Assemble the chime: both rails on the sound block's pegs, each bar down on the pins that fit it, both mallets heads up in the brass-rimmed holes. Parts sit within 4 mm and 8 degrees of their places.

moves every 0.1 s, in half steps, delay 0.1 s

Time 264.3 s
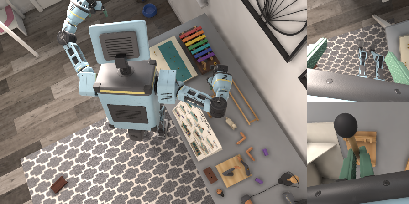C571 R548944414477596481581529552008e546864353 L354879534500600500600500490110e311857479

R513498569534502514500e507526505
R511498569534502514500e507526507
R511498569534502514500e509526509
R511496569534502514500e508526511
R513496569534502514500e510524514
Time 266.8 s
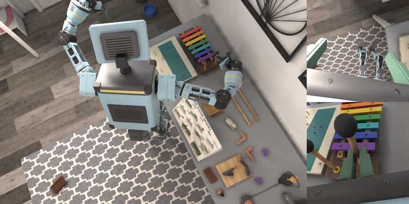C571 R559941472445550567577500564008e555886372 L354879534500600500600500490110e311857479

R500514500
R500514500
R500508500
hold
hold
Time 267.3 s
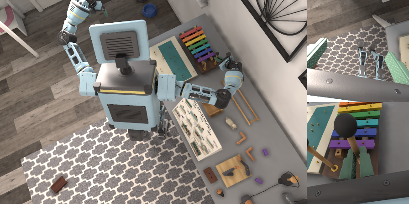C571 R559944472445550567577500564008e556886373 L354879534500600500600500490110e311857479

R500514500
R500526500
R502528500
R502526500
R500520500
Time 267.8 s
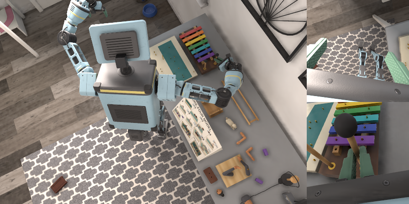C571 R559949472445550567577500564008e556886375 L354879534500600500600500490110e311857479

R500512500
hold
R500504500500500500527
hold
hold
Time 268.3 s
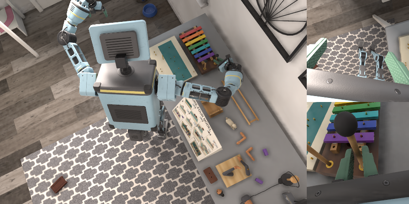C571 R559952472445550567577500564024e557887377 L354879534500600500600500490110e311857479

R498498500
hold
hold
hold
R510492487
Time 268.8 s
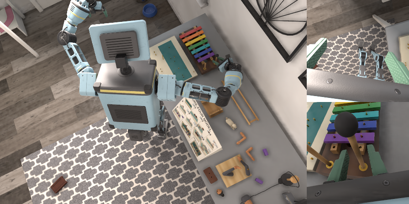C571 R559951472445550567577500564035e557887377 L354879534500600500600500490110e311857479

R523480473
R531466458
R533454449
R515442442
R493434440
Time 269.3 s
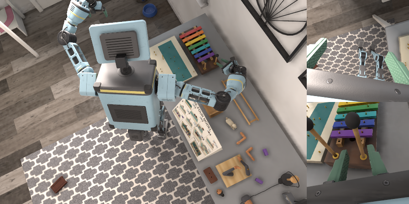C571 R566943462445550567577500564035e555886369 L354879534500600500600500490110e311857479

R478440434
R471450426
R473452431
R477450442
R482460459
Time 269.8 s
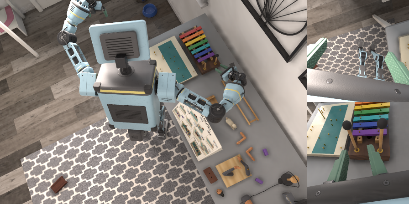C571 R560927443445550567577500564035e545882349 L354879534500600500600500490110e311857479

R490472474
R496486489
R498496498
hold
hold
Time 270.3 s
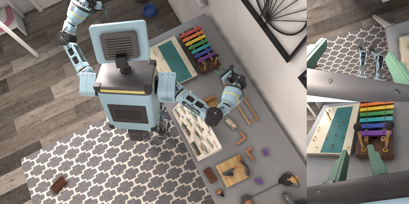C571 R558922438445550567577500564035e540879343 L354879534500600500600500490110e311857479

hold
hold
hold
hold
hold
